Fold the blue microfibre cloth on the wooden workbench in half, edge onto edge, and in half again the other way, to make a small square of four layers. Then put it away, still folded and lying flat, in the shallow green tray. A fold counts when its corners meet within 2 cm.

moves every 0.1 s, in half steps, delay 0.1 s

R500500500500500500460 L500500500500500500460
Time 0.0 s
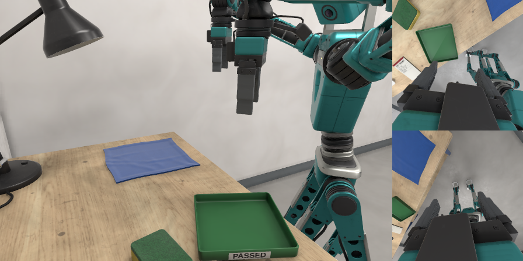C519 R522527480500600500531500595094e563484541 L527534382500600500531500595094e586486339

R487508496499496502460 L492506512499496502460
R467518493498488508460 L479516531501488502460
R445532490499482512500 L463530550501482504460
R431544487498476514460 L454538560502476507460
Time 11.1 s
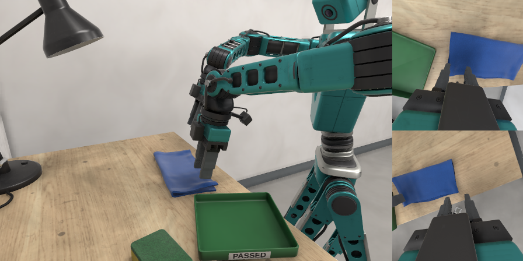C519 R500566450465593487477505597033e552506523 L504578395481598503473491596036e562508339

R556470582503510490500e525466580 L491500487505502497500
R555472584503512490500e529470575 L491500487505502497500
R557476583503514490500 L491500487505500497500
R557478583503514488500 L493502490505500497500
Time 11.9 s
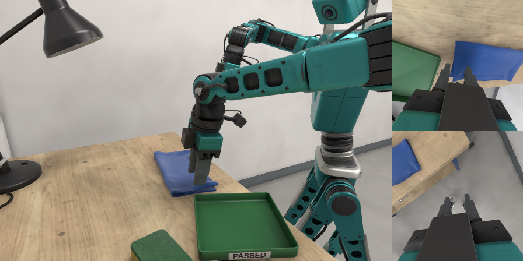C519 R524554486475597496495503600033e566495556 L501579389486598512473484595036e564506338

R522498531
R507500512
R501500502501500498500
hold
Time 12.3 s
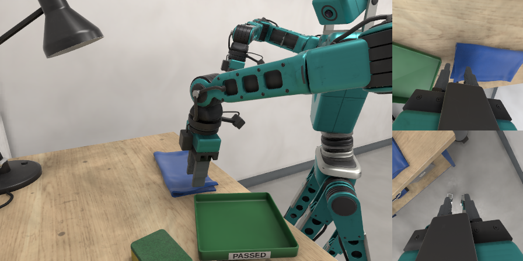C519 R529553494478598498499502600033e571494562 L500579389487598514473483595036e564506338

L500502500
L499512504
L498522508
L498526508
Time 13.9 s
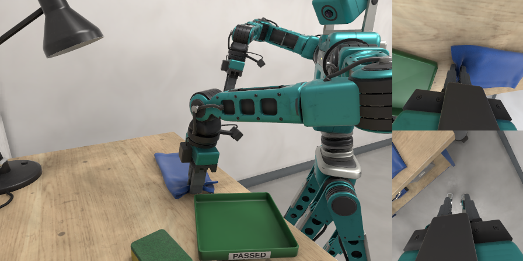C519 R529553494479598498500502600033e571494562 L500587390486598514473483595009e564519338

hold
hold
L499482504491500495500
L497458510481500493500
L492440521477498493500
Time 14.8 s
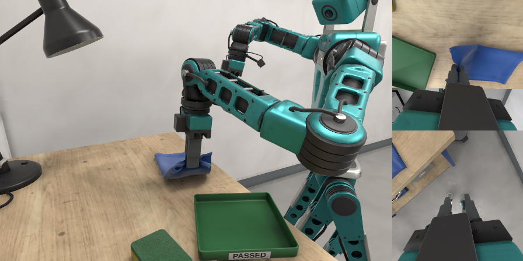C519 R529553494479598498500502600033e571494562 L498572397493600494471503596007e551541350

L484468548485498496500e438446536
L483474553483498495500e437434540
L481480561481500495500e435434554
L479492567479498494500e437442569
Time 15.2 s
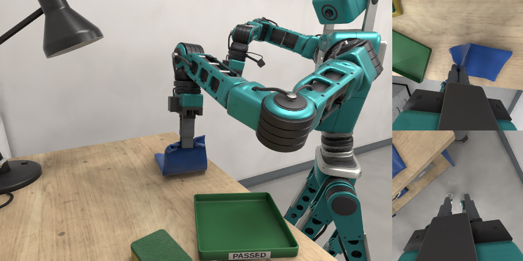C519 R529553494479598498500502600033e571494562 L494566407497598481470517594007e536532360

L477510574476498495500e440460585
L475530580477498493500e445470599
L476546576477498493500e454474603
L481550561479500494500e467480595
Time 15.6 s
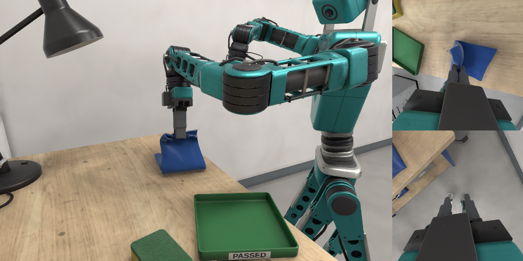C519 R529553494479598498500502600033e571494562 L489567423503594465470534589006e523523379

L488552542483500495500e478482579
L490548526486500498500e487488561
L493540517492500500500e492498543
L497530510496500499500e497496524
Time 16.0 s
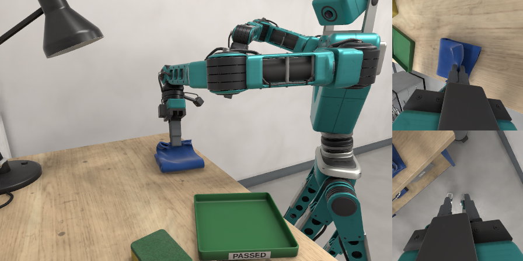C519 R529553494479598498500502600033e571494562 L486578434506587452471548583006e517519396

hold
hold
L502502501
L500500500498500499500
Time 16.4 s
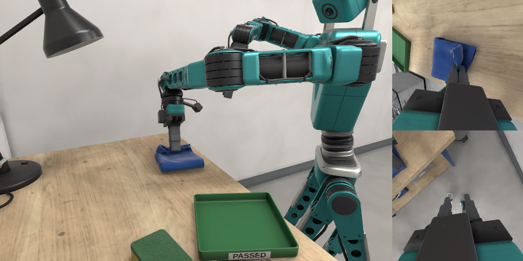C519 R529553494479598498500502600033e571494562 L485582435507587450471549582006e517518400

L500500500
hold
L500500500500500500526
hold
hold
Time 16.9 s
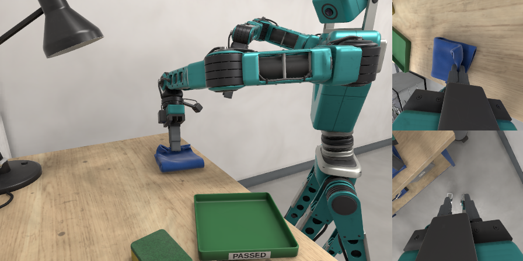C519 R529553494479598498500502600033e571494562 L485582435507586450471550582006e517519400

hold
hold
hold
L500492506
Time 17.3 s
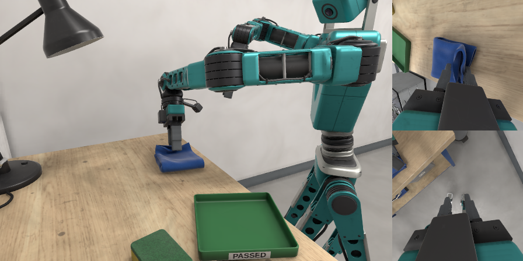C519 R529553494479598498500502600033e571494562 L485582435507586450471550582032e517519400

L499478518e497478518
Re501502498 L495466524502500501500e498460520
R500500500 L496462515505500504500e501458504
L498468499512502508500e506460473
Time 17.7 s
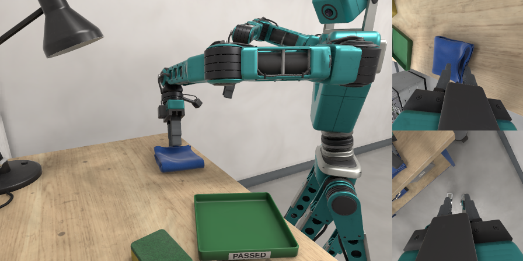C519 R529553494479598498500502600033e571494562 L485578438507586450471549582032e516514403

L499478481522504510500
L501484469527504514500
L499490466527504514500
L501496469527504514500
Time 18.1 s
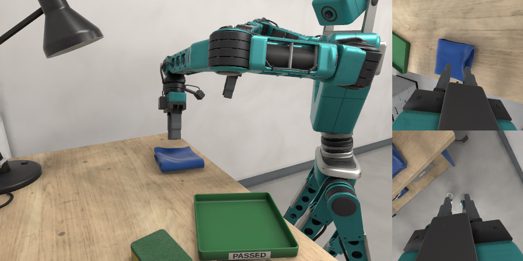C519 R529553494479598498500502600033e571494562 L485573435498593463470535589032e519508391

L501504469527504516500
L499510468529504516500
L498516470529504515500
L500516477521504512500
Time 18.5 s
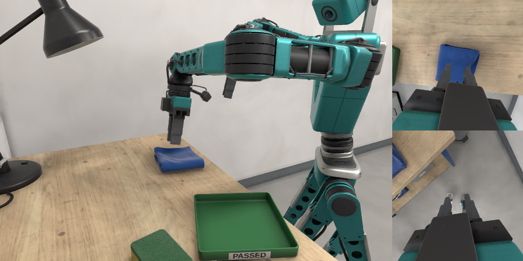C519 R529553494479598498500502600033e571494562 L484573428486598484470511595032e526509372

L501508490510502507500
L501502498
hold
hold
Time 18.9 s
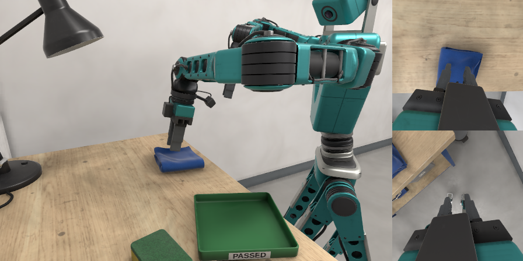C519 R529553494479598498500502600033e571494562 L485575425480598494471500596032e530511364

L499516504500498500520
L497532510500496500500
L498536508
L499532504500498500500
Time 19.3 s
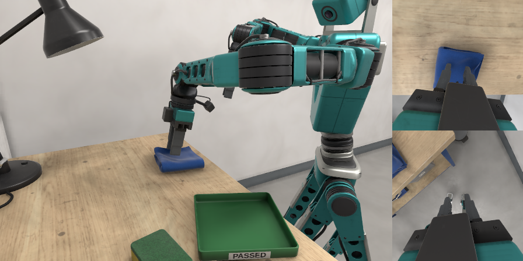C519 R529553494479598498500502600033e571494562 L484580426480598494469500595036e529513366

L500528500
L500524500
L500514500
L501506498
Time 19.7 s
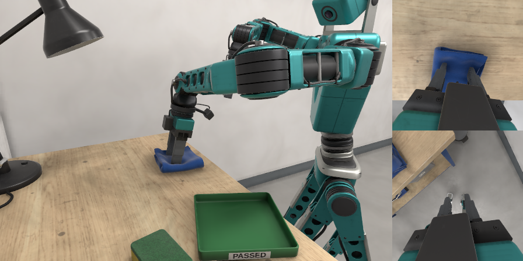C519 R529553494479598498500502600033e571494562 L484585427480598494469500595052e529515367

hold
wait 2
L500506500499500498490
L500508500499500498490
L501508498500500500490
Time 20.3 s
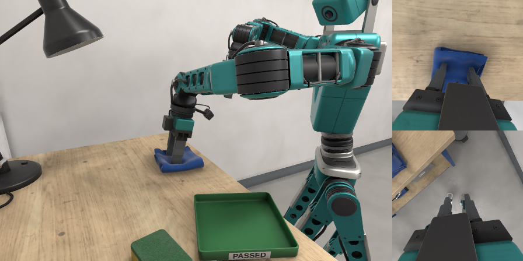C519 R529553494479598498500502600033e571494562 L484585427480598493469500595051e529515367

L501506498500500500490
L501506498500500500490
L501506498500500500490
L501506498498500499490
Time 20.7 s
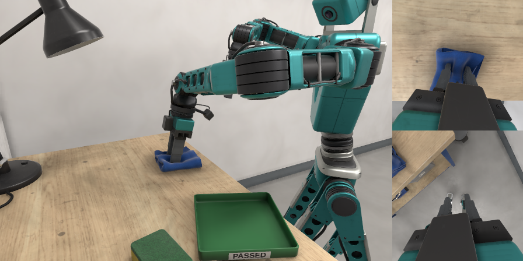C519 R529553494479598498500502600033e571494562 L484585427480598494469500595030e529515367

L501506498499500498490
L501508498501500498490
L501508498500500500490
L501506498498500499490
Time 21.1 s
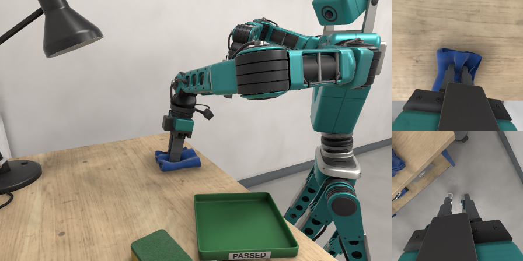C519 R529553494479598498500502600033e571494562 L484585427480598494469500595017e529515367

L501508498498500499491
L501508498500500500492
L501508496500500500492
L501508498501500498492
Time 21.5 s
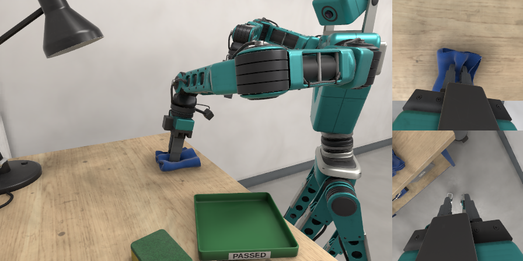C519 R530553494479598498500502600033e571494562 L484585427480598494469500595015e529515367

L501504498
L502484494
L505460489
L513440477500502500500
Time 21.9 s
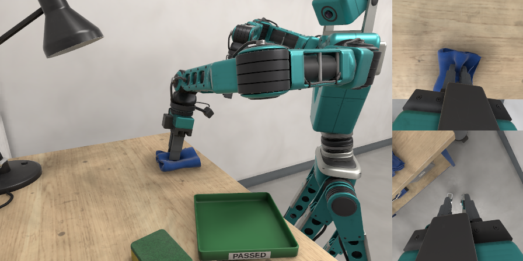C519 R529553494479598498500502600033e571494562 L484582426481598494469500595015e529515366

L520432458500504500500
L531446436498508499500
L539466422498510499500
L544486413500510500500
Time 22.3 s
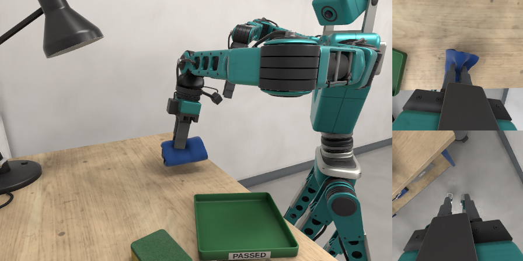C519 R529553494479598498500502600033e571494562 L490570415480598494473500596015e536512357

L544496411500510500500
L544500411500512500500
L545500409499512498500
L547500409499510498500
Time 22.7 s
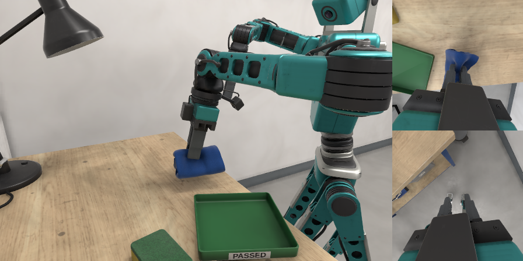C519 R529553494479598498500502600033e571494562 L500569395479598496481500598015e555515342

L547500409500510500500
L544500411500510500500
L544502411498510499500
L543506416498510499500e592520491
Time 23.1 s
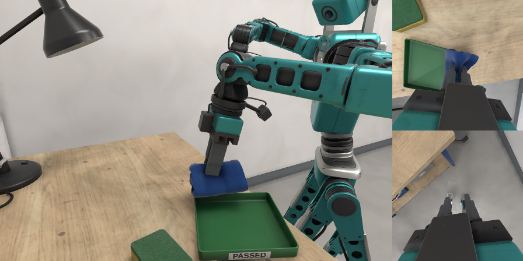C519 R529553494479598498500502600033e571494562 L510569375479598498488500599015e578519334

L538508424500508500500
L530512438500506500500
L524514453
L513508475498502499500
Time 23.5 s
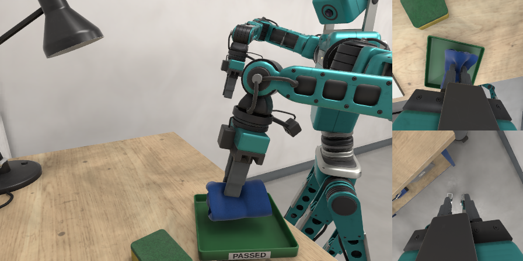C519 R529553494479598498500502600033e571494562 L518571360479598499493500600014e596522333

hold
L500500500501502498500
hold
hold
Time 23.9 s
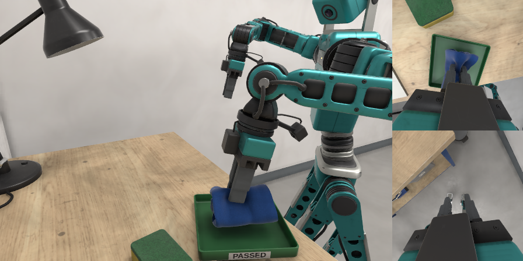C519 R529553494479598498500502600033e571494562 L519571358480598499494500600014e599522333

L500500500
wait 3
L499518502
L499536502500502500500
L498542499e504504499
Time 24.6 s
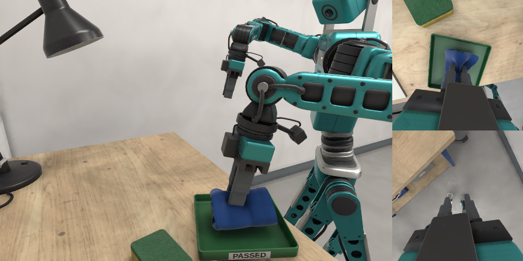C519 R529553494479598498500502600033e571494562 L519574358480598499494500600014e599522333

L498536499
L499532502
L502528501
L500516500
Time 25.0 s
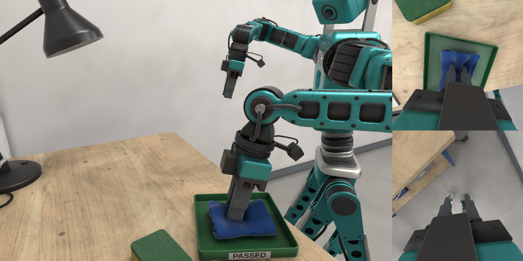C519 R529553494479598498500502600033e571494562 L518582358480598499495500600014e598522333

hold
hold
L502508499500500500540
L501510498500500500540
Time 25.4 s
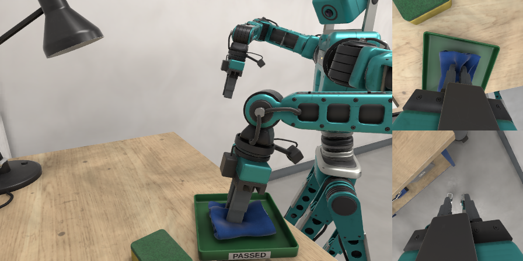C519 R529553494479598498500502600033e571494562 L518583358479598499495500600014e598522333

L500510500500500500540
L500508500500500500536
L502506499
hold
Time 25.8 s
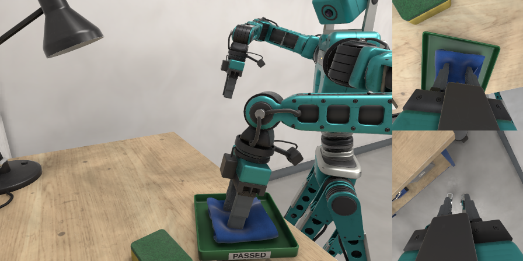C519 R529553494479598498500502600033e571494562 L518583358479598498495501600045e598522333

L501506498
hold
hold
L501506498
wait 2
L502484499
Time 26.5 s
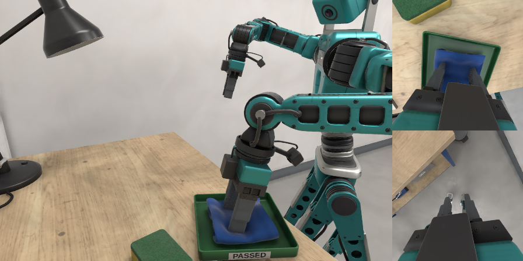C519 R529553494479598498500502600033e571494562 L518584358479598498495501600058e598522333

L506464500
L516450501e518508503
L527446501e528510504
L537458502e536508506
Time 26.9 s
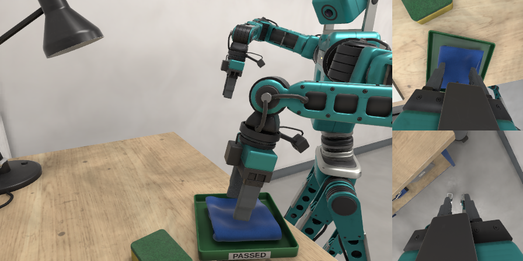C519 R529553494479598498500502600033e571494562 L521575358479598499495500600059e601523333

L541474501
L527488501
hold
hold
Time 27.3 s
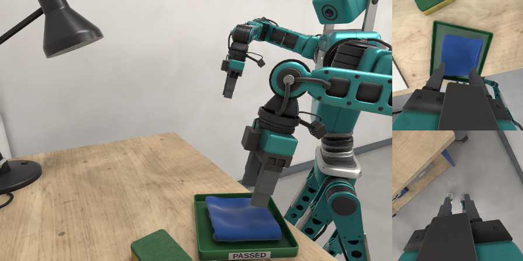C519 R529553494479598498500502600033e571494562 L528570359479598498495500600059e608524335

hold
L505506489500500492460
L509514477502500484460
L509522477501500482460
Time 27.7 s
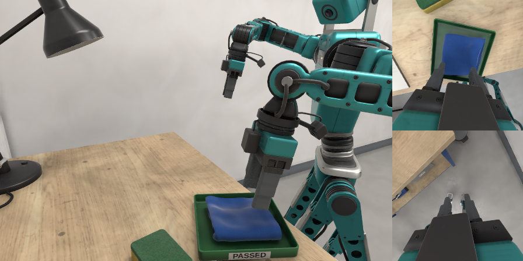C519 R529553494479598498500502600033e571494562 L528571357483599499495500600056e607524334

L507526481501500484460
L506526487501500490464
L503526490
L502524494
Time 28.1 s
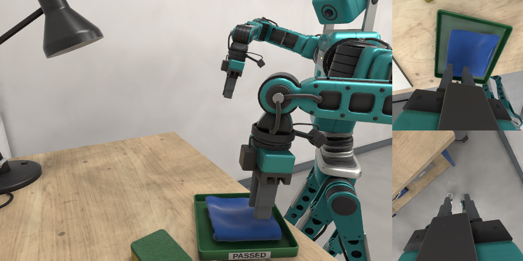C519 R529553494479598498500502600033e571494562 L530577353493600500495500600020e604522334

L501522498e498506501
L500520500
L500518500500500500500
hold
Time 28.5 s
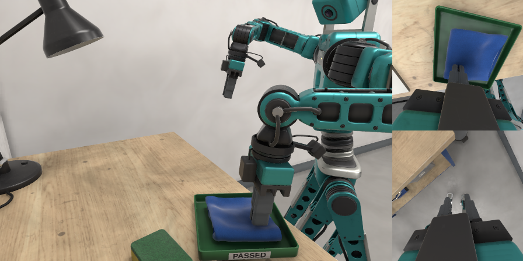C519 R529553494479598498500502600033e571494562 L530582353493600500495500600003e604522334

hold
L500500500
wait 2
L501502496
L500504492
L501504490
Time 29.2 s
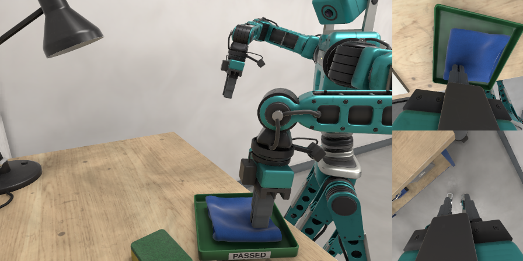C519 R529553494479598498500502600033e571494562 L530583353493600500495500600003e605522334

L501502490
L501500490
L501500490
hold
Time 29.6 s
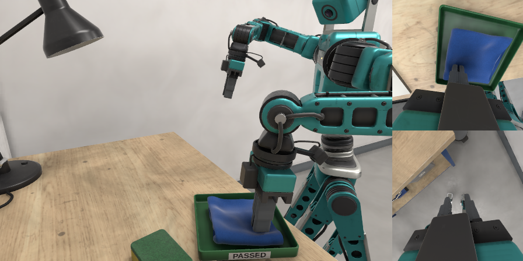C519 R529553494479598498500502600033e571494562 L530583351493600500495500600003e605522334

hold
hold
L501482504496500499524
L500464515492500500500
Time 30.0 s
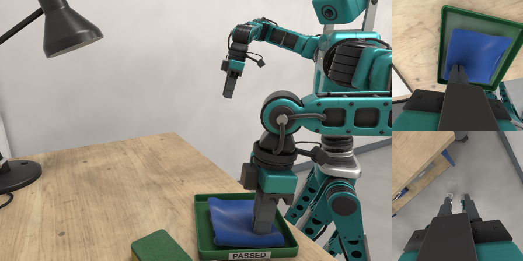C519 R529553494479598498500502600033e571494562 L530583350493600500495500600003e605522334

L501468540485500500500e478498498
L504482559480498498500e464496494
L503494563478498498500e450490492
L503502561480498498500
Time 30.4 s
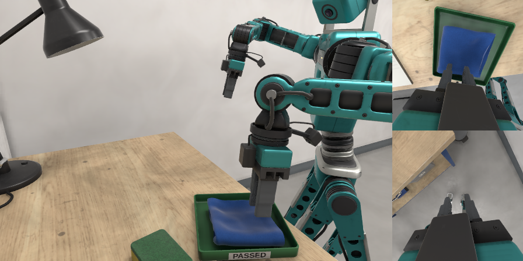C519 R529553494479598498500502600033e571494562 L530577358494599489494510599027e601521333

L503510555482498499500
L504512545484500499500
L503508526
hold
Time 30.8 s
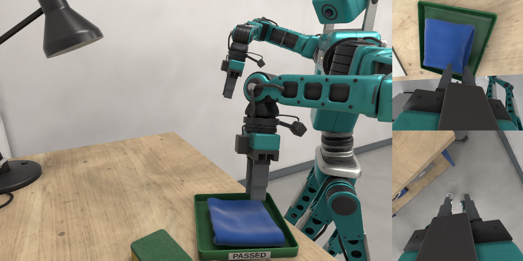C519 R529553494479598498500502600033e571494562 L531578369495597474493525597027e587518333

hold
hold
L500512500
L500524500
